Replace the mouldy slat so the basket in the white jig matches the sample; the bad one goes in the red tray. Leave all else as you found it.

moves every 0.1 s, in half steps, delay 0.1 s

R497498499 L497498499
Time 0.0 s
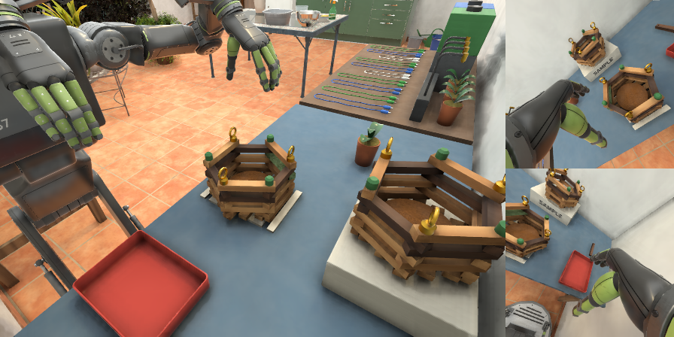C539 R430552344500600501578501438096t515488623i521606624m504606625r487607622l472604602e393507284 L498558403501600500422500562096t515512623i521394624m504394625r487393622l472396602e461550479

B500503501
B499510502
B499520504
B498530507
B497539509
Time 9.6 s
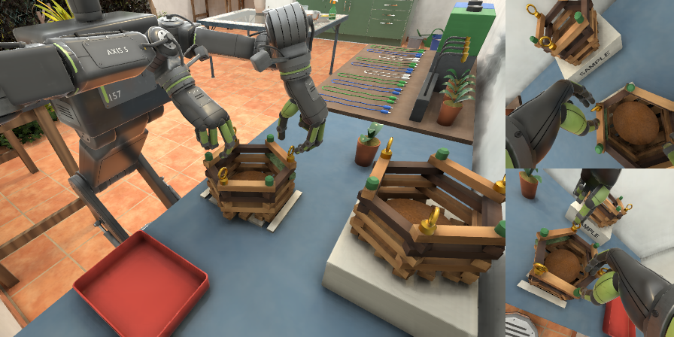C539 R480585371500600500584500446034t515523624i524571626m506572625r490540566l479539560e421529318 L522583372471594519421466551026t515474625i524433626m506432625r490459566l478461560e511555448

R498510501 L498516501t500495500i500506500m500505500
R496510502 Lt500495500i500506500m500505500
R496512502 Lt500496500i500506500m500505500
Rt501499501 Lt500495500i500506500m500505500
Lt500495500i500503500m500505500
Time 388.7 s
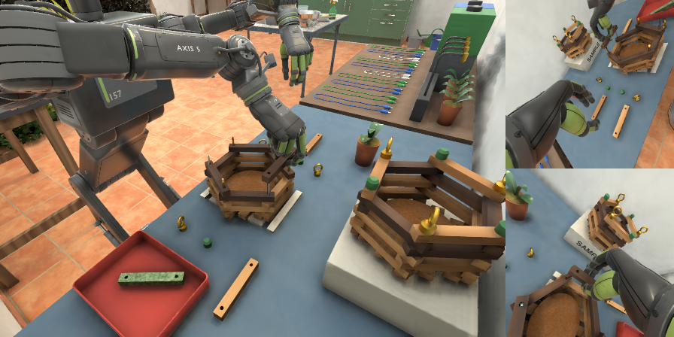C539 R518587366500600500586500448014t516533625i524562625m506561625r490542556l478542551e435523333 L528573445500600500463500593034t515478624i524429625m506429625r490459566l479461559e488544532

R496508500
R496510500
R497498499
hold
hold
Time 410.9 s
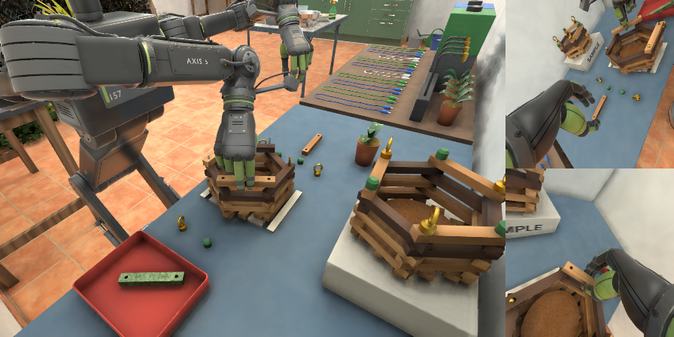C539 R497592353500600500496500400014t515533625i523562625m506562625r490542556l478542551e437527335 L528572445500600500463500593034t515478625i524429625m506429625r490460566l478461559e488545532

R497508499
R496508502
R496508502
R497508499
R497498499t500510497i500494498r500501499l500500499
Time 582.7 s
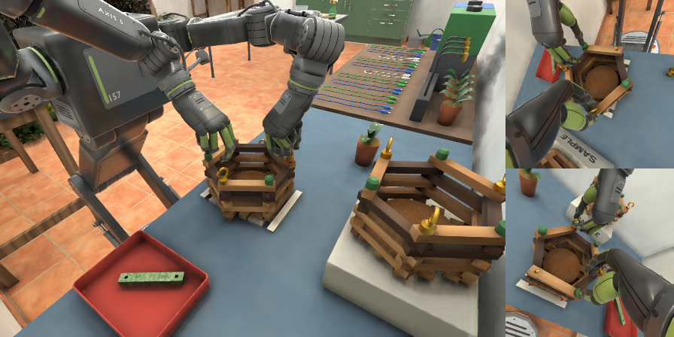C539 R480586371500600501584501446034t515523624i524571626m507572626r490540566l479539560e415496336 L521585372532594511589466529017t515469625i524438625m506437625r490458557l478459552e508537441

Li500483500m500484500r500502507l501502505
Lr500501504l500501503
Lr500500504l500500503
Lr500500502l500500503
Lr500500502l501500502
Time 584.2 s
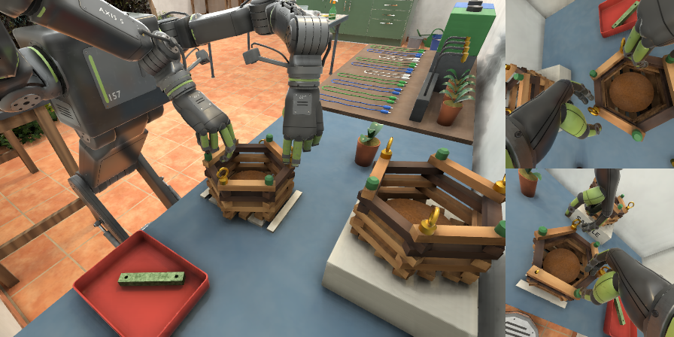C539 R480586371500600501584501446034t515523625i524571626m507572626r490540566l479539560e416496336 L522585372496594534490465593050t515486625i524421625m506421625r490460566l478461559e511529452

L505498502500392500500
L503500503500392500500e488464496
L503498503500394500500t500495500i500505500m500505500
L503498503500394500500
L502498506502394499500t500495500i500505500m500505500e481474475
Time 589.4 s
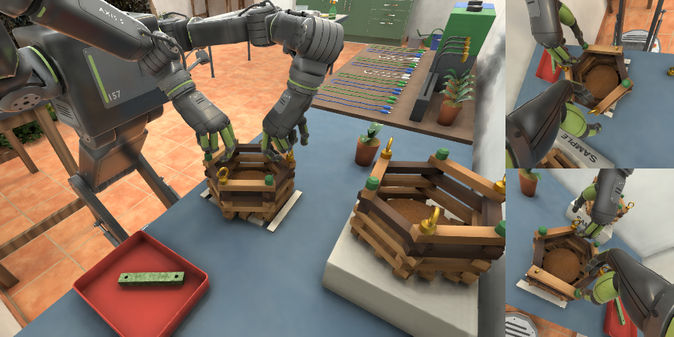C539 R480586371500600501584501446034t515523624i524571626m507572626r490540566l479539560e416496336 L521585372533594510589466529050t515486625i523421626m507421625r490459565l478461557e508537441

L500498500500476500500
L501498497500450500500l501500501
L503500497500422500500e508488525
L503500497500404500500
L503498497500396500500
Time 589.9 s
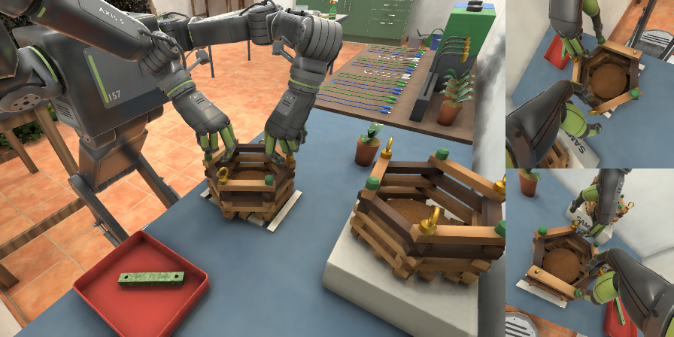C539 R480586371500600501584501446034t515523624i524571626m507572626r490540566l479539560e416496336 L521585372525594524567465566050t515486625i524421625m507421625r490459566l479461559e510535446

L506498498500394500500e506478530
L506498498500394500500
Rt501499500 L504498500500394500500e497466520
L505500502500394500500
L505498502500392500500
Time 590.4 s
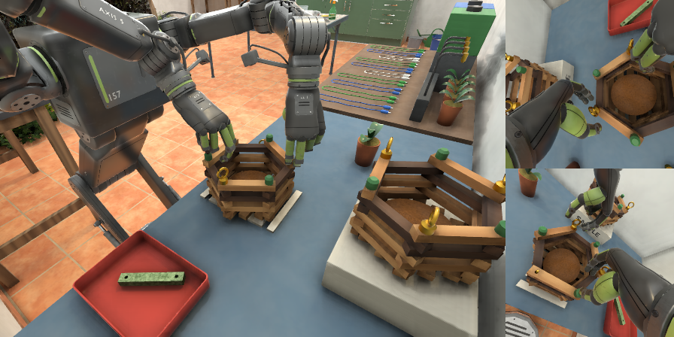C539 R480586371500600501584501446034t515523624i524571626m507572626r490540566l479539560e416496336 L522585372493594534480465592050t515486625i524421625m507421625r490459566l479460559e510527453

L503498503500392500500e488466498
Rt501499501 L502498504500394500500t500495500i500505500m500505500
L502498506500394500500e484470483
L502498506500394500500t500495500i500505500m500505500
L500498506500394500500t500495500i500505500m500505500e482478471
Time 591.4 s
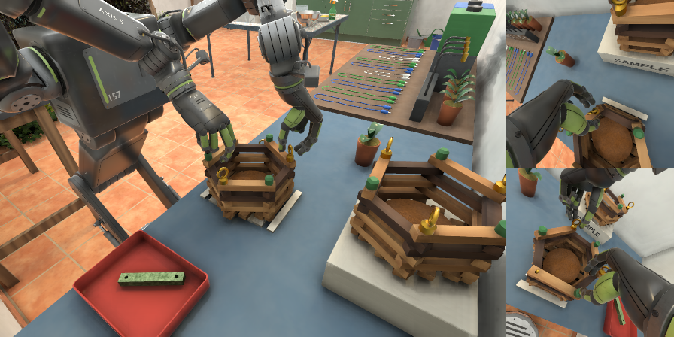C539 R480586371500600501584501446034t515523624i524571626m507572626r490540566l479539560e416496336 L522585372469594485415466460027t515475625i524433626m507433625r490459566l479460559e504517444

L498500501t500494500i500505500m500505500
Lt500495500i500506500m500505500
Lt500494500i500506500m500505500
Lt500494500i500506500m500505500
L500498500t500494500i500506500m500505500
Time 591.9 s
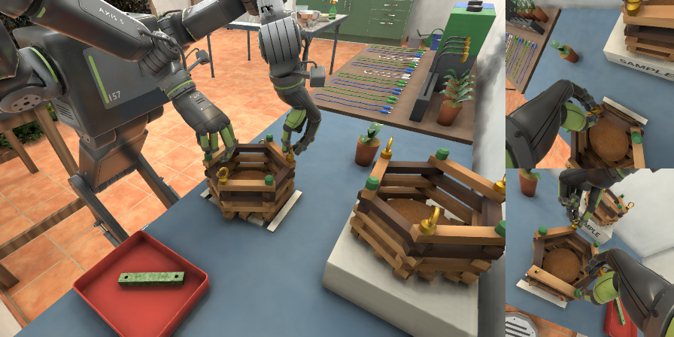C539 R480586371500600501584501446034t515523624i524571626m507572626r490540566l479539560e416496336 L522585372470594485416466458009t515466625i524442626m507441625r490459566l479460559e504517444

Lt500494500i500506500m499500500
Lt500495498i500502499m499502499
Lt501489496i499503498m499506497r500500498l500500499
Lt502484494i498506497m500509496r500500497l500500497
Lt502482493i498507497m500510495
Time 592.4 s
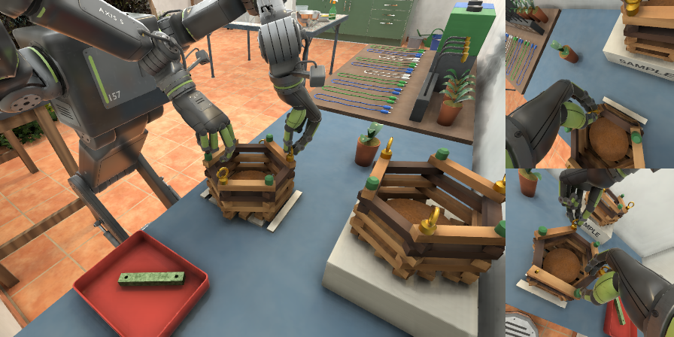C539 R480586371500600501584501446034t515523624i524571626m507572626r490540566l479539560e416496336 L522585372470594485416466459003t515462625i523447625m506442625r490459565l479460558e504517444

L500498500500504500500r500500497l501500498e497494499
L500498500500524500500m499509496r500500497l501499498e500494504
L501498497500550500500l501499498
L500498496501578502500t502486495i499506498m499506498r500500497l500500498
Rt501499501 L500498494499596503500t501488496i499505498m499504499l500500498e518516527
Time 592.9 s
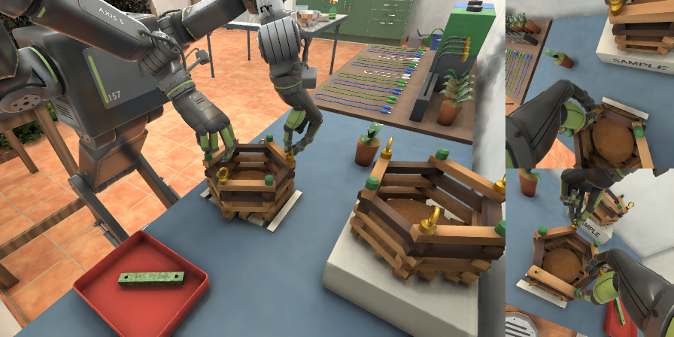C539 R480586371500600501584501446034t515523624i524571626m507572626r490540566l479539560e416496336 L522586372467594494407466483001t515462624i523447625m506445624r490459561l479460554e505518447

L498498494498604501500r500499497l500500498
L495498493498606501500l500499498e517522526
L495498493498606501500r499499498e516528519
L494498496498606501500e515530516
L492498497498606501500r499499499l500499499
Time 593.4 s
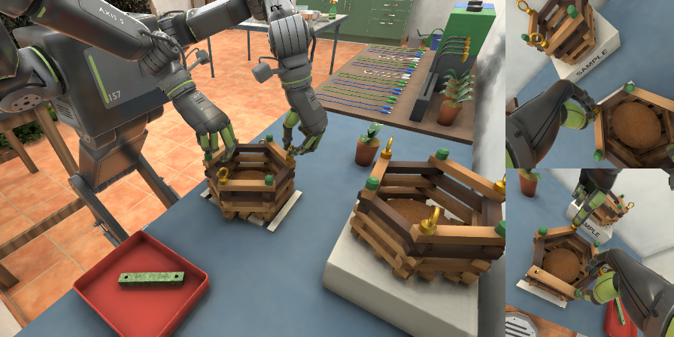C539 R480586371500600501584501446034t515523625i524571626m507572626r490540566l479539560e416496336 L522585371476594525435466568001t515462624i523446625m506445625r490459557l479459552e509524453

L492498497500606500500t500488496
L491498499500606500500r500498499e506532487
L491498499500608500500e500528485
L492498501500608500500e498528475
L493498503500606500500e495524467
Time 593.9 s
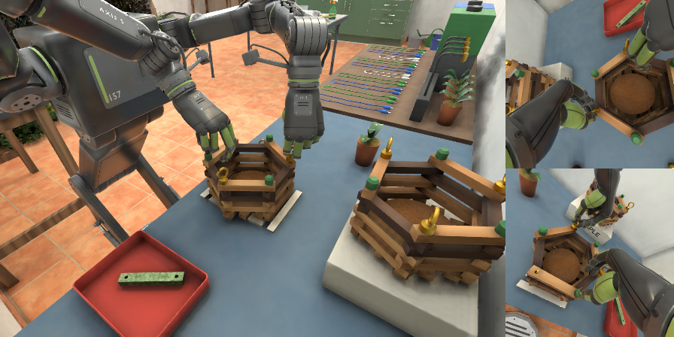C539 R480586371500600501584501446034t515523625i524571626m507572626r490540566l479539560e416496336 L521586371508594533523466591001t515462624i523446625m506445625r490457556l478458551e511533449

L493498505500606500500t499487495e492520464
L493498505500604500500t500485494i499507497m500504497e488514466
L495498504500588500500t500484494i499508497m500505497
L497498503500564500500t500488496i499506498m500504498
L499498503500534500500t500496499i500502500m500501500
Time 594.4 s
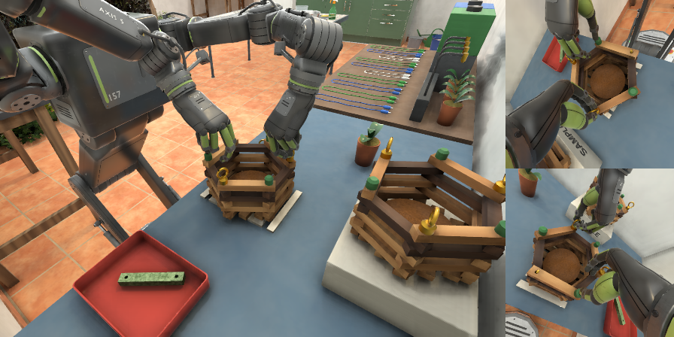C539 R480586371500600501584501446034t515523625i524571626m507572626r490540566l479539560e416496336 L521586372531594514586466538001t515462624i523446625m506445624r490457556l478458551e509537442

Rt502498500 Lt500501500i500499500m500499501
L498498501501502497500t500503500i500497500m500497500
Lt500505500i500495500m499495500
Lt500516499i501482500m500484500r500502503l500502504
Lt500522500i500477500m500479501r500501503l500501503
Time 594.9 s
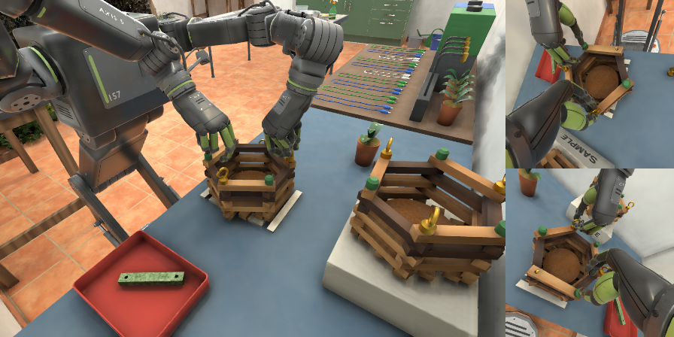C539 R480586371500600501584501446034t515522624i524571626m507572626r490540566l479539560e416496336 L521586372533594511589466529011t515467625i523441625m506440625r490457556l478458551e508537441

Lt500516500i500483500r500502506l501502506
Lm500492500r500501503l500500503
Rt501499501 Ll500500503
Lr500500502l500500502
hold
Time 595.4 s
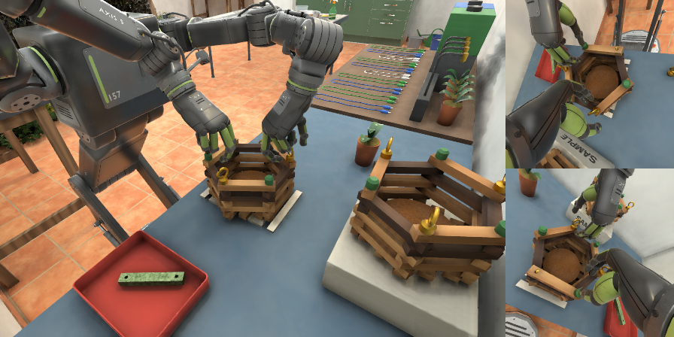C539 R480586371500600501584501446034t515522624i524571626m507572626r490540566l479539560e416496336 L521586372533594511589466529049t515486624i524421625m506421625r490459562l478460557e508537441

L500498500500496500500r500500502
L502498499500476500500r500500502l501500501
Rt501499501 L502498499500450500500r500500502
L501498497500422500500e509490527
L503498497500404500500r500501501l500501501
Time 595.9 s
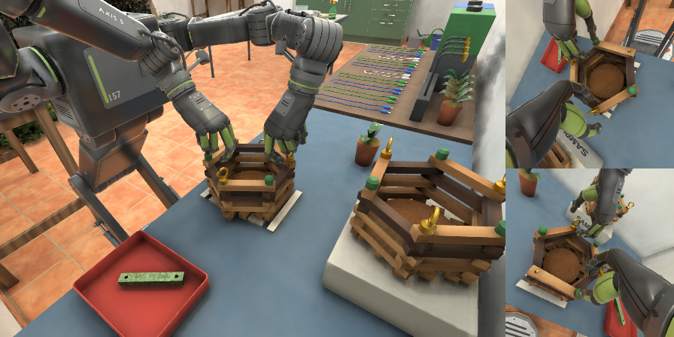C539 R480586371500600501584501446034t515523624i524571626m507572626r490540566l479539560e416496336 L521586372527594522573465559049t515486624i524421625m506421625r490459565l479460559e509536444

L505498496500396500500e507480534
L505498496500394500500
L504498498500394500500
L504500500500394500500e499468524
L505500502500394500500
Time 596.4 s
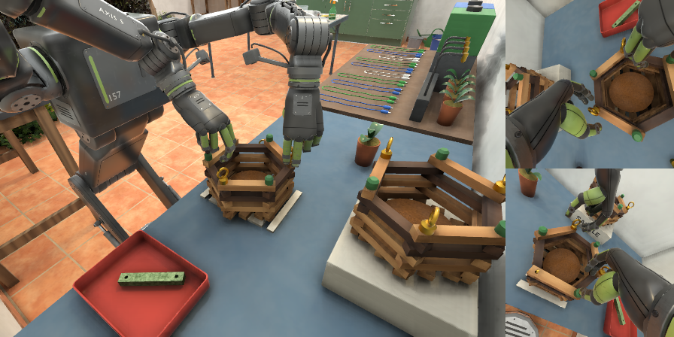C539 R480586371500600501584501446034t515523624i524571626m507572626r490540566l479539560e416496336 L522586372496594535490465593049t515486624i524421625m506421625r490460566l478461560e511529452

L505498502500394500500
L503500503500394500500e488466498
L504498505500394500500t500495500i500505500m500505500
L504498505500392500500
L502498506502392499500t500495500i500505500m500505500e481472475
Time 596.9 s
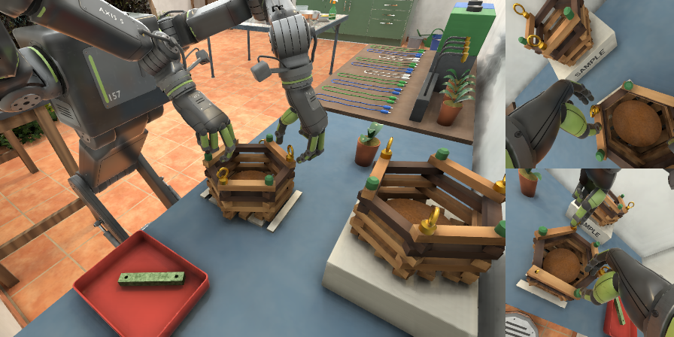C539 R480586371500600501584501446034t515523624i524571626m507572626r490540566l479539560e416496336 L522586372469594514415466541042t516482625i524425626m506425625r490460566l478461560e508521451

L500498506502394499500t499496500i500505500m500505500
L500498504502398499500t499496500i500505500m500505500
L498500505502414499500t500496500i500505500m500505500e484490470
L497498503500436500500t500495500i500506500m500505500
L499496503500464500500t500495500i500505500m500505500
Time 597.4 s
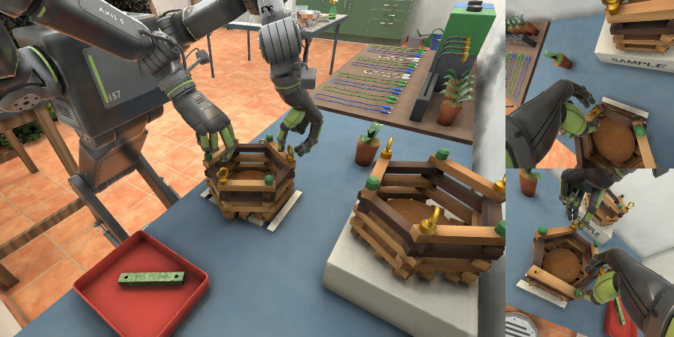C539 R480586371500600501584501446034t515523624i524571626m507572626r490540566l479539560e416496336 L522585372469594486414466463029t515476625i524433626m506432626r490460566l478461560e503516444

Lt500495500i500506500m500505500
Lt500495500i500506500m500505500
Lt500495500i500506500m500505500
Lt500495500i500506500m500505500
Lt500495500i500506500m500505500
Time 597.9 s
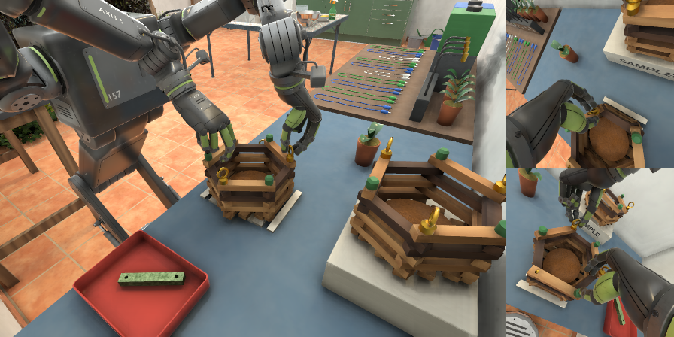C539 R480586371500600501584501446034t515523624i524571626m507572626r490540566l479539560e416496336 L522585372469594485416466458012t515469625i524442626m506440626r490460566l478461560e503516444

Lt500495500i500506500m500506500
Lt500494500i500506500m500506500
Rt501498501 Lt500494499m500500499
Lt500496498i499503498m500503498
Rt501498500 L497500499t501489496i498506497m500506497r500499498l500499498
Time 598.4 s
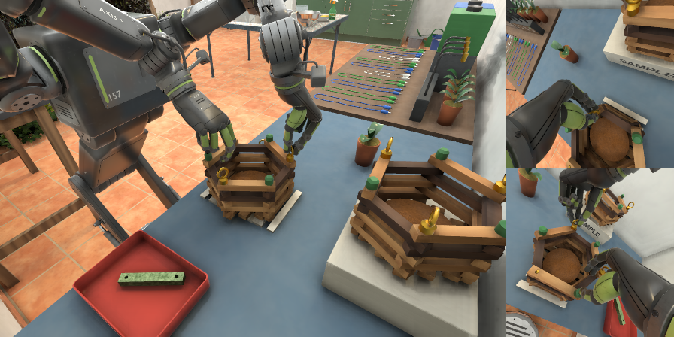C539 R480586371500600501584501446034t515523625i524571626m507572626r490540566l479539560e416496336 L522585372469594485416466458004t515464625i524447626m506443626r490460566l478461560e503516444

Lt502484494i497509496m500510496r500500497l501500497
Lt502483494r500500497l501499497
Lr500500497l501499497
L497498499500512500500t503477490i498511495m499511494r500500497
L498498496498536501500t503476490i497512495m498512494r500500497l500500498
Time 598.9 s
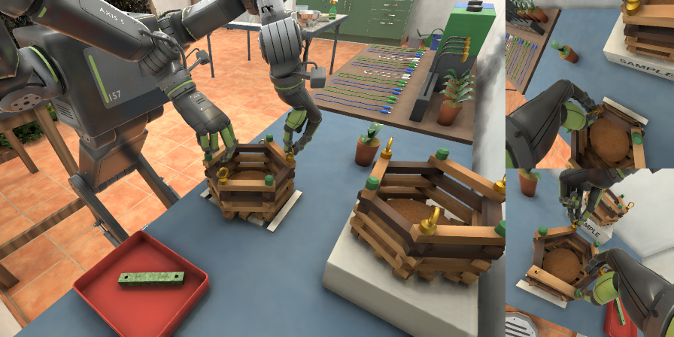C539 R480586371500600501584501446034t515522624i524571626m507572626r490540566l479539560e416496336 L522586372469594487414466461001t515463624i524448625m507445625r490460561l479460555e503517444

Rt502499501 L498498496498562501500t503476490r500500497l500500498e509502522
L498498494498584501500l500500498
L497498493498598501500i498513494r500499498l500499498
L495498493499604503500e517520526
L493498494501604502500e515522520
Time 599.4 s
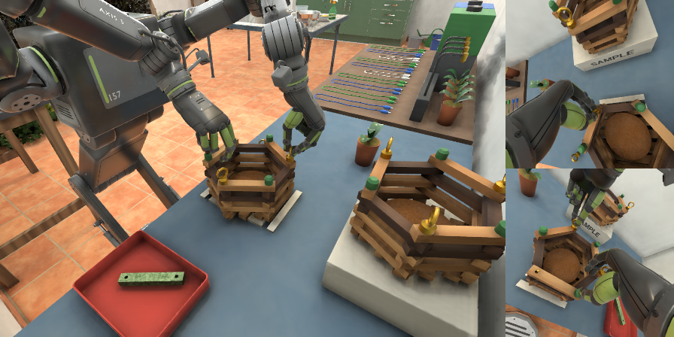C539 R480586371500600501584501446034t515522624i524571626m507572626r490540566l479539560e416496336 L522586372469594512412466534001t516463624i524448626m505446625r490459558l478459552e507520450

L491498495498602501500t501476490m500510495r500499499l500499498e516528513
L491498495498602501500e515534511
Rt502500501 L490498497499602503500e512536504
L491496499501602502500r499499499e509534494
L489496500501604502500e506534487
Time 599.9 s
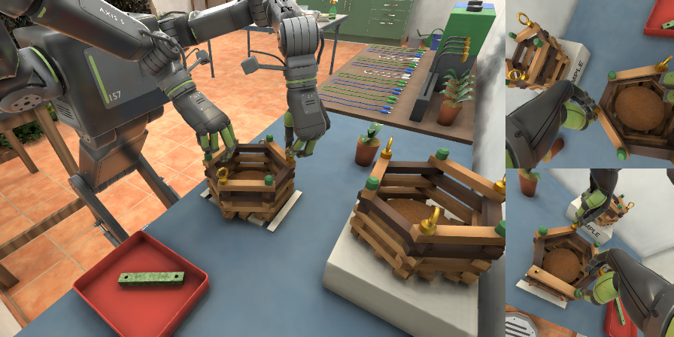C539 R480586371500600501584501446034t515522624i524571626m507572626r490540566l479539560e415496336 L522586371493594533479466592001t516463624i524448626m505447625r490458556l478458551e510528452

L489496500501604502500e502532478
L490498502500602500500e498528475
L493496503500592500500e495520472
L493496505501574502500t499476489m501507496
L495498504501548502500
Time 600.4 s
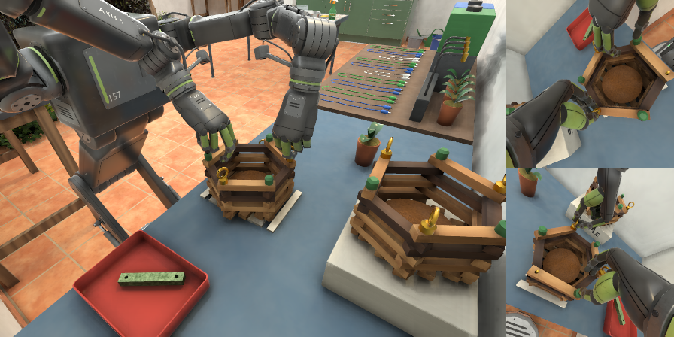C539 R480586371500600501584501446034t515522625i524571626m507572626r490540566l479539560e415496336 L521586371520594526557467575000t518463624i524447626m505449624r490457556l478458551e510535447

L497498503502522499500
Lt497475490i496515494m500505498
hold
hold
Rt501500500
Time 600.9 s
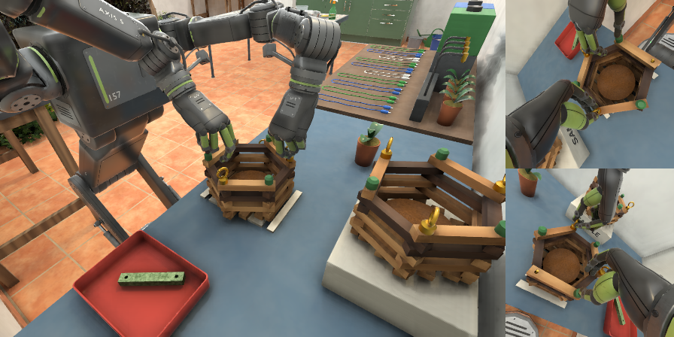C539 R480586371500600501584501446034t515522625i524571626m507572626r490540566l479539560e415496336 L521586371523594524564467569000t517463625i525447626m507449624r490457556l478458551e510535446

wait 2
Lt498487495i497507497m499502499
Lt500501500i500501500m500501500
Lt500502500i500498500m500498500
Lt500504500i501496500m501496500
Lt499509499i500488499m500488500r500501502l500501501
Rt500500501 Lt499515500i501481499m500483501r501503503l501503503
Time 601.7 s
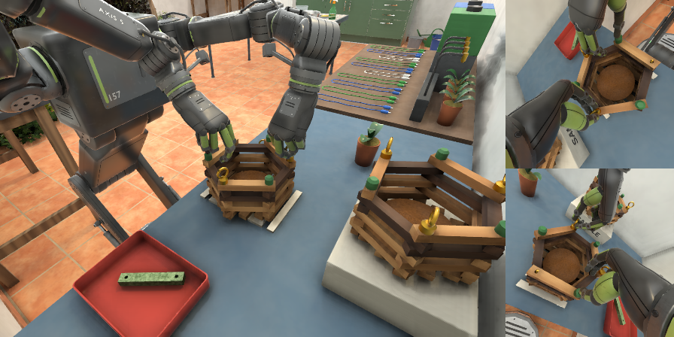C539 R480586371500600501584501446034t515523624i524571626m507572626r490540566l479539560e416496336 L521585371523594525564466569008t517467625i525443626m507445624r490458556l478458551e510535446

Lt499510500i499485499r500502506l500501504
L500498500t499504500i498494500r500501504l500501503
Lr500500503l501501506
Lm499499500r500500502
Li500501500r500500502
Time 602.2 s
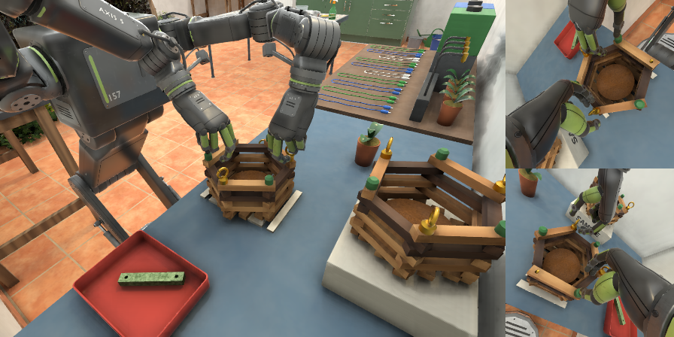C539 R480586371500600501584501446034t515523624i524571626m507572626r490540566l479539560e416496336 L521585371523594525564466569034t516478624i524428626m507429625r490460562l479461557e510535446

Lr500500502
R496504500 L500488500r500500502
R496484500 L500470500r500500502
R497466499499484498500t500498500 L496460510498494501500
R502456499499454498500t500499500e452496468 L487462531497486503500
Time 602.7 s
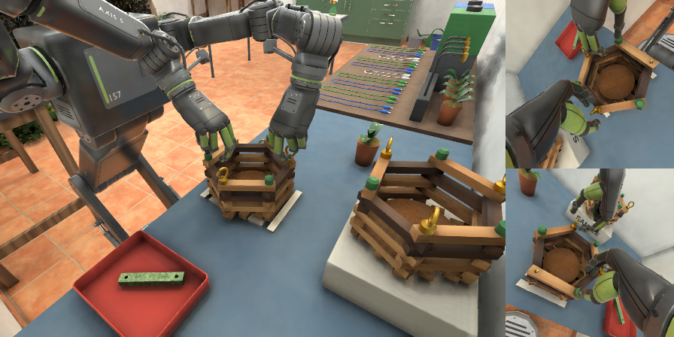C539 R480584371499600501585501447034t515523625i524571626m507572626r490540566l479539560e413495335 L522582371523594525563466569034t516478624i524429626m506429625r490460566l479461559e510533447

R514464497500434500500e451512453 L483472559495474504500
R532476489500426500500e467534446 L478486584491462506500
R549488482500428500500e490550448 L477498598488454507500
R556494479500432500500e508566449 L479500597488454507500
R555496480502436499500e519592447 L478500595490456506500
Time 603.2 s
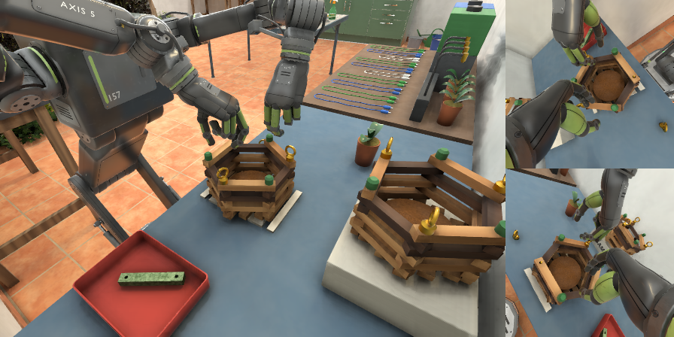C539 R488577368499600500600501506035t515522625i524571626m507572626r490540566l479539560e407505322 L516577391511597522539475589034t516478624i524429626m506429625r490460566l479461559e514531478

R552498479501434497500e530620447 L475500594489456505500
R549498478499434498500e541626464 L474504590489456505500
R554498474500432500500e558608494 L476526585486452503500
R559500474500430500500 L478554580486446502500
R553504481501428497500 L481576566485448500500
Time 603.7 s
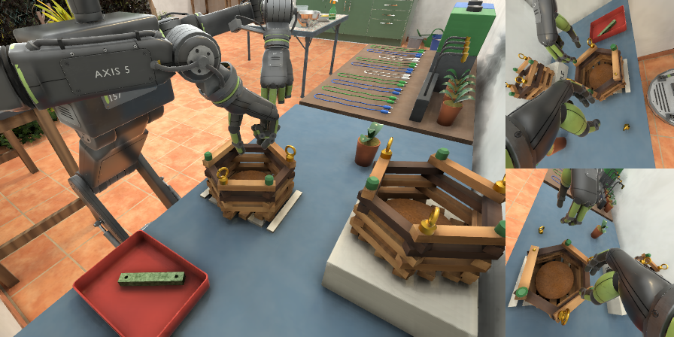C539 R504577361499600500577501564035t515522625i524571626m507572626r490540566l479539560e420533316 L510582415500599512497488599034t516478624i524429626m506429625r490460566l479461559e504538512

R538508487501428497500 L483588550487452499500
R518518491499446498500 L486582536488458498500
R504526494499470498500 L487568527490466497500
R498518494499488498500 L490548513495480498500
R497506497 L493534505
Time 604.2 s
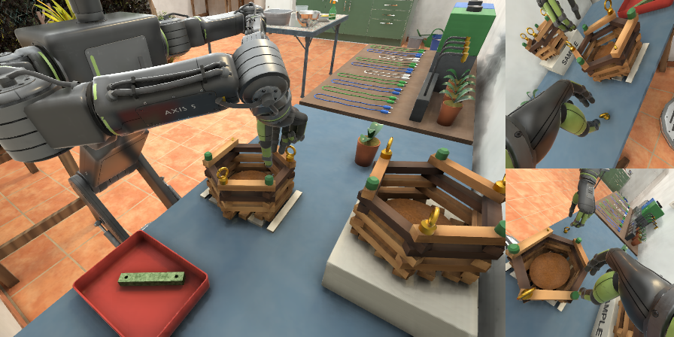C539 R511582359500600500539500592035t515522625i524571626m507572626r490540566l479539560e431542324 L507603427499600500459500591034t516478624i524429626m506429625r490460566l479461559e495547525

L498518501
hold
hold
hold
hold
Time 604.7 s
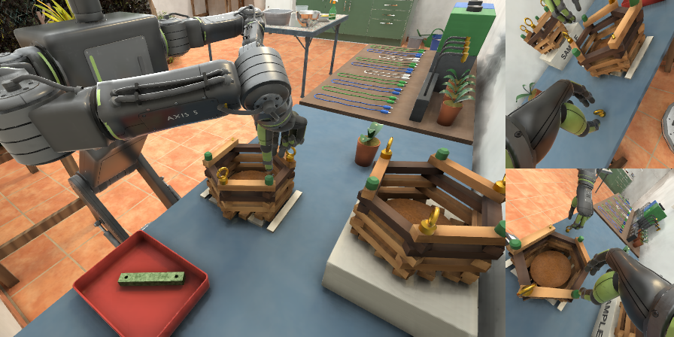C539 R511582359500600500539500592035t515522625i524571626m507572626r490540566l479539560e432542324 L507607427499600500458500591034t516478624i524429626m506429625r490460566l479461559e496548525

hold
hold
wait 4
L497514497499516498500e503496497
L498530494499530498500
L498538496500528500500
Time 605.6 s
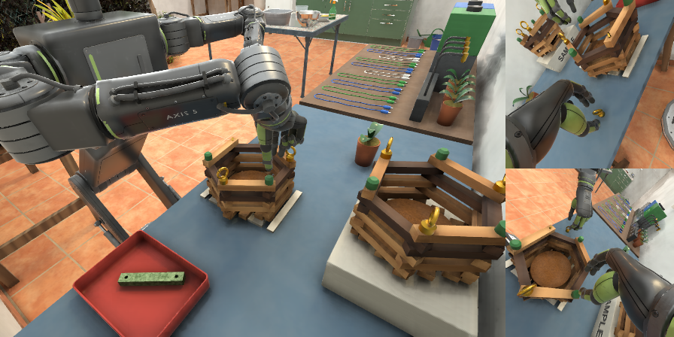C539 R511582358500600500539500592035t515522625i524571626m507572626r490540566l479539560e431541324 L507610426500600500468500595034t516478624i524429626m506429625r490460566l479461559e496547524

L497542499500518500500t499495500i500506500m500505500
L497536499
L496528500500502500500t500495500i500506500m500505500
L496514500t500495500i500506500m500505500
Lt500495500i500506500m500505500
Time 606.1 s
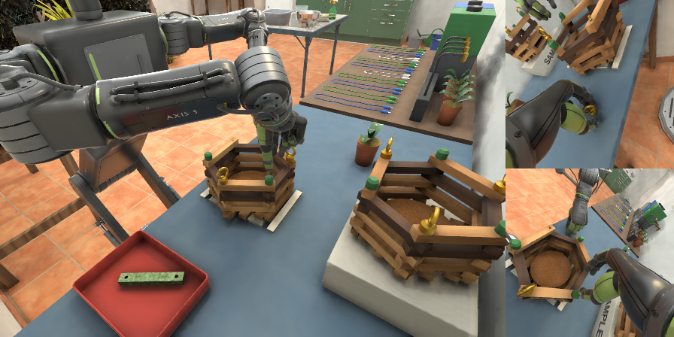C539 R511582358500600500539500592035t515522625i524571626m507572626r490540566l479539560e431541324 L507619426500600500476500597021t515472625i524436626m506435625r490460566l479461559e497550523

Lt500495500i500506500m500505500
Lt500495500i500506500m500505500
Lt500495500i500506500m500505500
Lt500498499i500502499m500501499
Lt501493498i499503498m500503498r500499499l500499499
